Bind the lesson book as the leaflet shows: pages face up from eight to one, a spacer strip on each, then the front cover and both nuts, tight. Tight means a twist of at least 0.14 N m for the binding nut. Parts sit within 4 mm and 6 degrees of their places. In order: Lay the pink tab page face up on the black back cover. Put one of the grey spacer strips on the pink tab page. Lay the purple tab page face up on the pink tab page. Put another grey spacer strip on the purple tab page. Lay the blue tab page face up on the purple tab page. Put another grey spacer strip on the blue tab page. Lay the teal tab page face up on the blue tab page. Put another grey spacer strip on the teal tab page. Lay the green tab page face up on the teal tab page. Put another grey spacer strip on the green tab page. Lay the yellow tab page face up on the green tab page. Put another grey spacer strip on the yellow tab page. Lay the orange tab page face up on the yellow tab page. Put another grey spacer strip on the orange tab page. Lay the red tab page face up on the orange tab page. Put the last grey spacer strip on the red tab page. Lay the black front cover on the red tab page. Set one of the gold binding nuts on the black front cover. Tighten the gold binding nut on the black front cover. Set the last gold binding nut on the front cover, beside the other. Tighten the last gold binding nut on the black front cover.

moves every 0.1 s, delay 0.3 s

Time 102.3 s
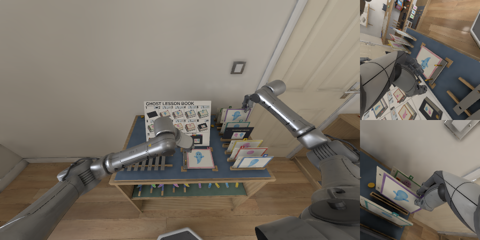C542 R609621411501600500497500600000t517542634i525558636m507557635r489556631e627590302 L501638348486587547404477514036t514476634i526423635m507423635r489457571e410611295 E488541

R499475498t501524490 L494494496515508508500
R499476499t501524490 L494495496515508508500
R499476499499500501500t501524490 L494495496514508509500
R499476497t501524490 L494495497514508509500
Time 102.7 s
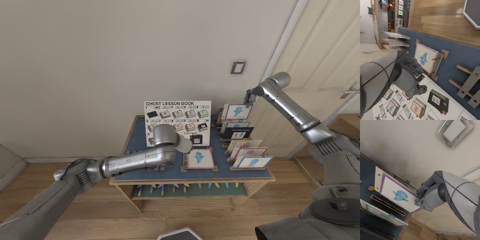C542 R609611411501600500497500600000t517542634i525558636m507557635r489557631e628586303 L499634347482573566409463517036t514476634i526423635m507423635r489457571e408610295 E488541

R498477494t501523490 L494495497514508509500
R496479490500500502500t501523490 L494495497514508509500
R493484486499500504500t501523490 L495494497514508509500
R491489482498500506500t501524490 L495495498513509510500
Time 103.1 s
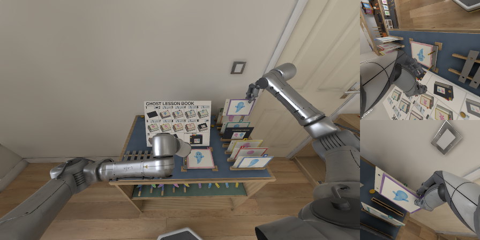C542 R609602411500600499497501600000t517542634i525558636m507557635r489557631e629581305 L497632347483556581416449518036t514476634i526423635m507423635r489457571e405608295 E488541

R490494480498500506500t501524490 L495495498513509510500
R490495480498500506500t501523490 L496495498513508510500
R490497480497500507500t501523490 L496495499513508510500
R489498480497500507500t501523490 L496496500513509510500
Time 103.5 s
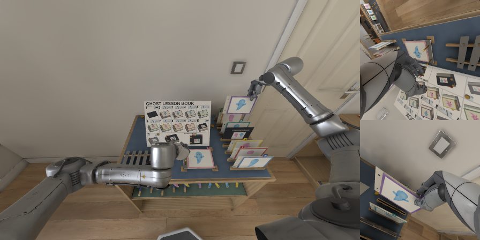C542 R607596407496600498497501600000t517542634i525557636m507557635r489557631e631579303 L495629347486539591425436516036t514476634i526423635m507423635r489457571e402606295 E488541

R488499480497500507500t501523490 L496496500513509510500
R487499481497500508500t501523490 L496496499512509510500
R487500484497500508500t501523490 L496496500512509510500
R487501486498500508500t500523490 L496496500512509510500
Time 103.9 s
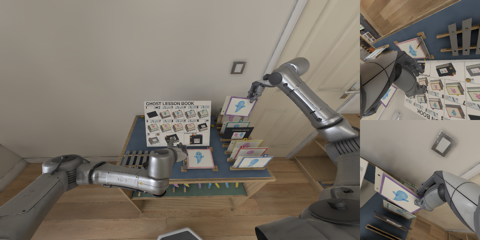C542 R602595398486599495497505600000t517542634i525557636m507557635r489557631e634581299 L494626347495518598438422511036t514476634i526423635m507423635r489457571e399603296 E488541

R486501487498500508500t500523490 L496496500512508511500
R487501487497500508500t500523490 L497496500512508511500
R487502488497500507500t500523490 L497495501512509511500
R486502490497500507500t500523490 L497496501512509511500
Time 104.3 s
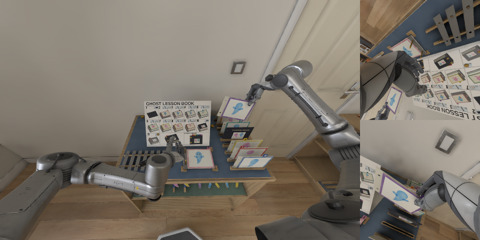C542 R597595392477597492497507600000t517542634i525557636m507557635r489557631e635584295 L493624348505503600450414505036t514476634i526423635m507423635r489457571e396599297 E488541

R485502491497500508500t500523490 L498496501512509511500
R486502491497500508500t500523490 L498496502512509511500
R487503492498500508500t500523490 L498495502511509512500
R486503493498500507500t500523490 L498495502511509512500
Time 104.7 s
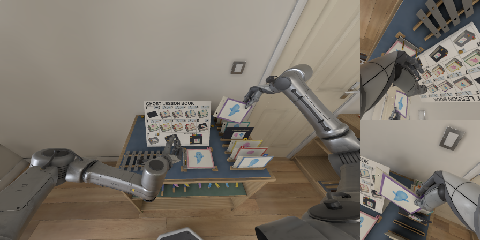C542 R591597387466593489496511599000t517542634i525557636m507557635r489557631e635587293 L493622349519487597466406494036t514476634i526423635m507423635r489457571e394595298 E488541

R485503493498500507500t500523490 L499495503511509512500
R485502493497500508500t500523490 L499495503511509511500
R485502492497500508500t500523491 L499495502511509511500
R486503492498500508500t500523491 L499496502511509512500
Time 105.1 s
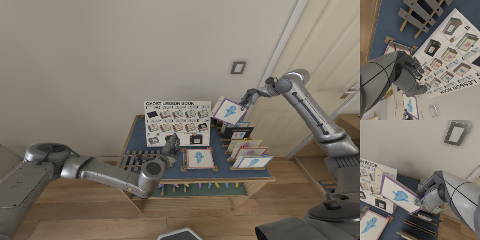C542 R585598384456588485495514599000t517542634i525557636m507557635r489557631e634591292 L493620349535476591480404482036t514476634i526423635m507423635r489457571e392590299 E488541

R486503492498500508500t500523490 L499495503511509512500
R486503493498500508500t500523490 L500495503511509512500
R486503493498500507500t500523490 L500495504511509512500
R486503492497500507500t500523490 L501495503511509512500
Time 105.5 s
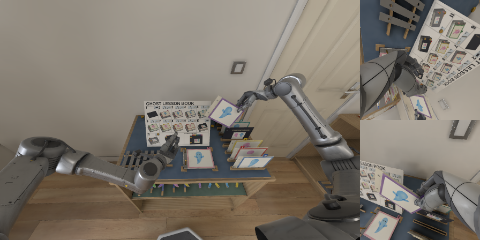C542 R579599381447583482493517598000t517542634i525557636m507557635r489557631e633595291 L494618350550470581493405469036t514476634i526423635m507423635r489457571e390584301 E488541

R486503492497500508500t500523491 L501495504511509512500e501479507
R486502492498500508500t500523491 L501495503510509513500
R485503492498501508500t500523490i496484492 L501495504510508513500
R485503492498501507500t500523490 L501495504510508512500
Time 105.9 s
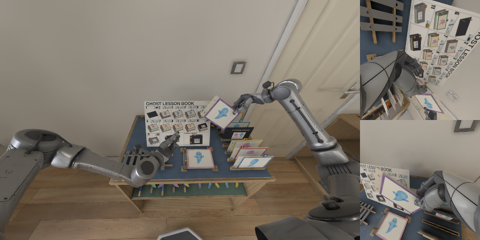C542 R573601379438576480491519598000t517542634i525557636m507557635r489557631e631599289 L495616352565468569504411454036t514476634i526423635m507423635r489457571e389578302 E488541

R485503492497500507500t500523490 L502494504510509512500
R486503493498500508500t500523491 L502494504510509513500
R486503493498500508500t499523491 L503494504510509513500
R486503492498500508500t499523491 L503494504510509513500
